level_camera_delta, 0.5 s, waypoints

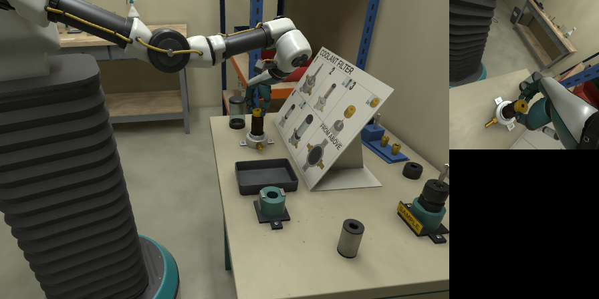R 95 373 849, 0 100 0, -62 0 79, 24, tips 16 26 124, 24 66 126, 7 66 125, -10 42 56, -22 42 50. Base. Camera 491, -1 52 86, 100 2 0

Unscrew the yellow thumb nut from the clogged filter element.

R501500500499528500506t500496500i500504500m500504500r500499501l501499501 B500500500
